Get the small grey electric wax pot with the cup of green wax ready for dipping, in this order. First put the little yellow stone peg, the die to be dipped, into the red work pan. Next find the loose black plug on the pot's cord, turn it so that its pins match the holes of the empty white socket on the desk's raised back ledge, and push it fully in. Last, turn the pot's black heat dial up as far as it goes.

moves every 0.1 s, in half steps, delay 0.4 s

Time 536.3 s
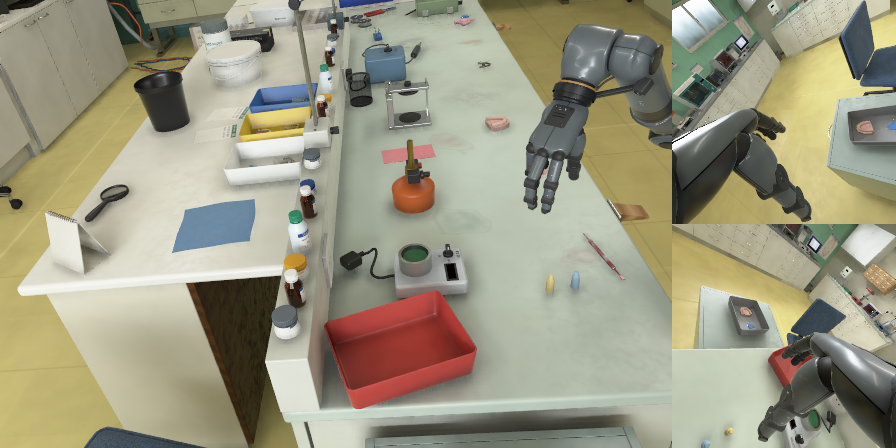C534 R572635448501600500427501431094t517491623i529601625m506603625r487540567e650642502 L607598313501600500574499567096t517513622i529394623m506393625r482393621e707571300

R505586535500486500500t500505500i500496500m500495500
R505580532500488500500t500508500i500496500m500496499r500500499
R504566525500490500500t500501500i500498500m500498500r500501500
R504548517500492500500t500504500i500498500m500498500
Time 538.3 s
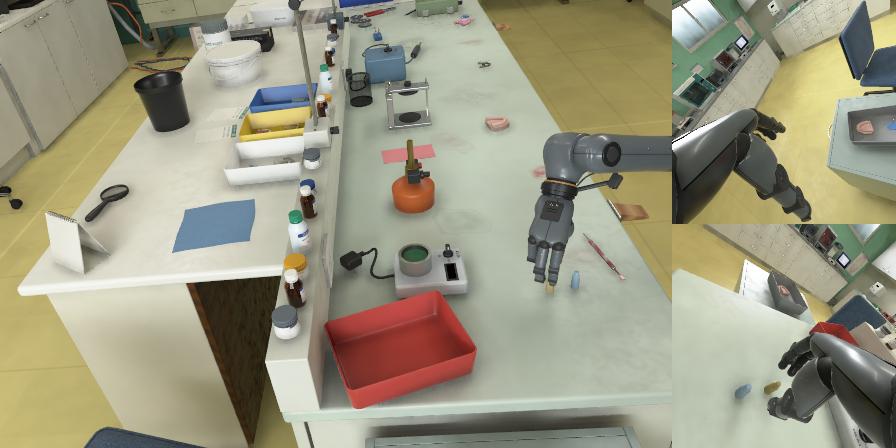C534 R579688459500600500445500417044t517517624i526579625m506578625r487541566e676656496 L607598313501600500574499567096t517513622i529394623m506393625r482393621e707571300

R500500500t500504500i500495500m500495500
Rt500504500i500495500m500495500
Rt500504500i500495500m500495500
Rt500504500i500495500m500495500
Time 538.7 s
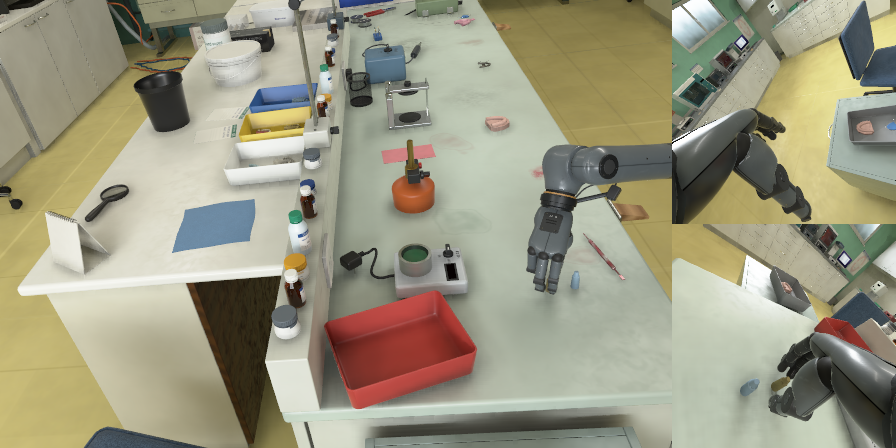C534 R579694459500600500445500417034t517522624i526573625m506572625r487541567e677657495 L607598314501600500575499567096t517513622i529394623m506393625r482393621e707571300

Rt500504500i499495500m500495500
Rt500504500i499495500m500495500
Rt500505500i499494500m500495500
Rt500505500i499494500m500495500
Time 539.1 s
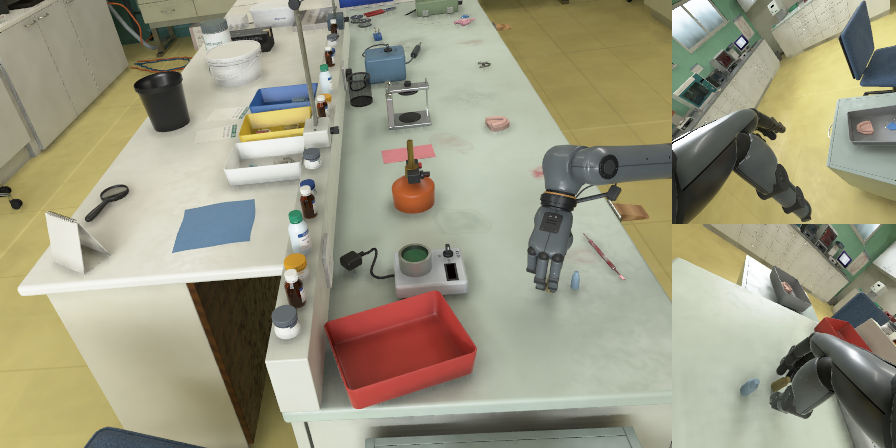C534 R579694459500600500445500417024t517526624i525567625m506566625r487541567e677657495 L607598314501600500575499567096t517513622i529394623m506393625r482393621e707571300

Rt500505500i499494500m500495500
Rt500505500i499494500m500495500
R503484500t500502499i500498499m500499499
R503460500t500507498i500497498m500498498r500500499
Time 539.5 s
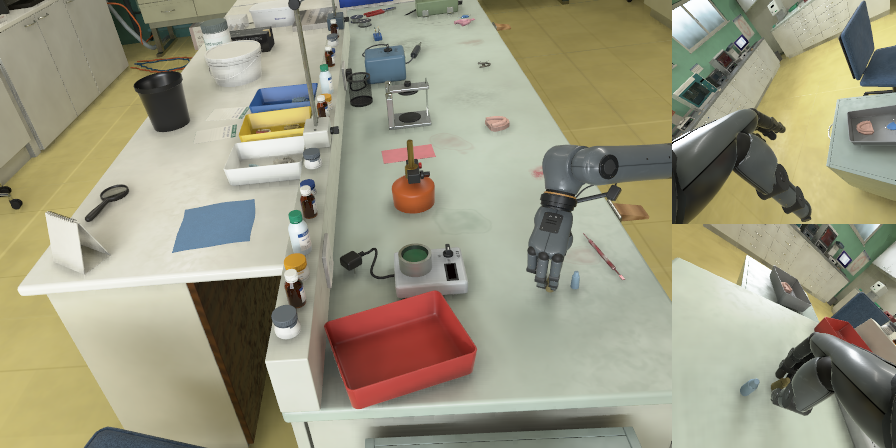C534 R579694459500600500445500417013t517530624i525561625m506560625r487541567e677657495 L607598314501600500574499567096t517513622i529394623m506393625r482393621e707571300

R499434498t501511496i500496497m500496497r500500497
R492412496t501513496i500495498m500495498
R470416485i500494498m500494497r500500497
R438440470t501511497r500500497
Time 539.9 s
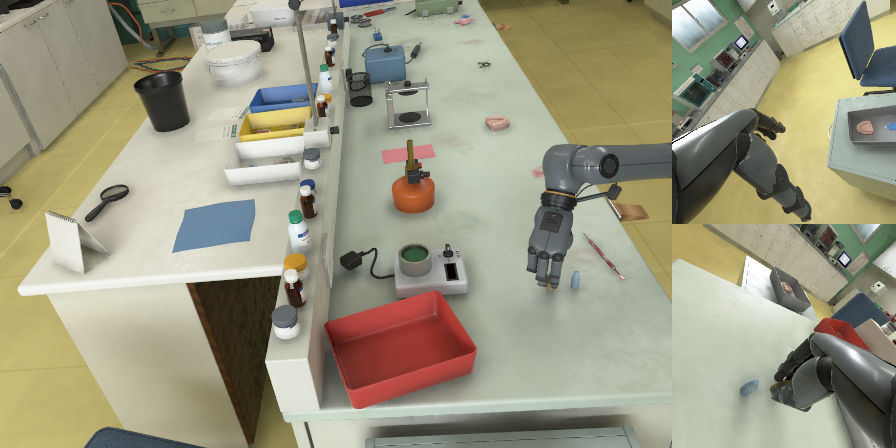C534 R579693459500600500445500417007t517533624i524556626m506556625r487541567e677657495 L607598313501600500574499567096t517513622i529394623m506393625r482393621e707571300

R414468459r500500497
R403488455r500500497
R400496455
R401498453498500501500m500494498r500501497
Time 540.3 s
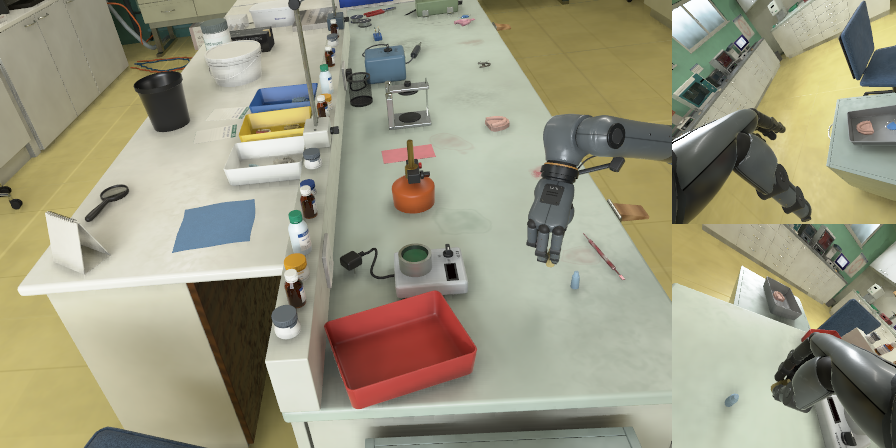C534 R578678458500600500445500417005t517535623i524556624m506557625r487541564e670653498 L607598314501600500575499567096t517513622i529394623m506393625r482393621e707571300

R401498453
R400500452
R400500452r500501498
R400502452
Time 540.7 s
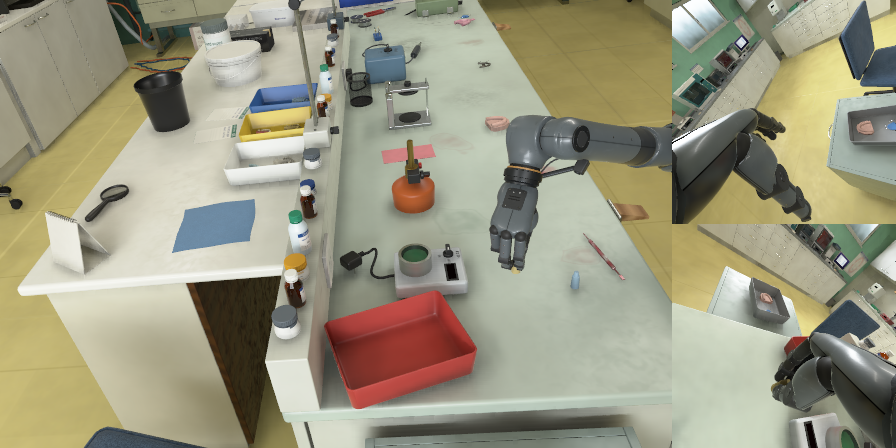C534 R556672448501600500445501417005t517535623i524556624m506557624r487541560e648650495 L607598313501600500574499567096t517513622i529394623m506393625r482393621e707571300

R403502452
R407500454500498503500
R420500461
R441502471500500503500
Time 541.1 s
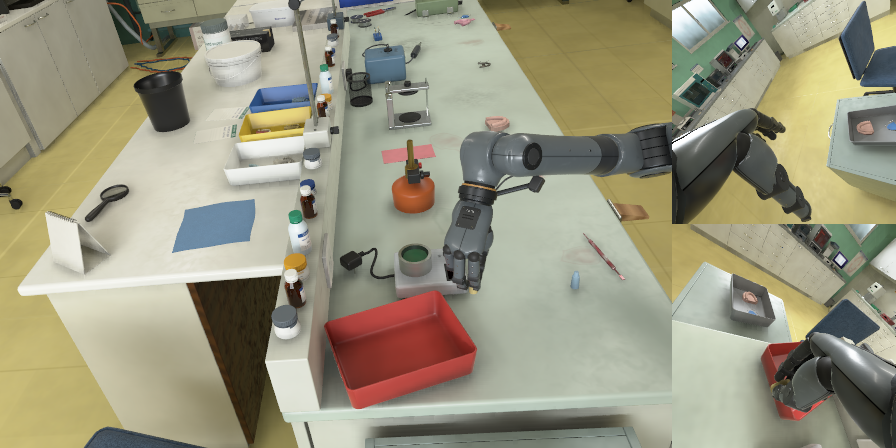C534 R537672439501600500445501417005t517535623i524556624m506557625r487542558e627644485 L607598314501600500574499567096t517513622i529394623m506393625r482393621e707571300

R467502481
R488502492
hold
hold
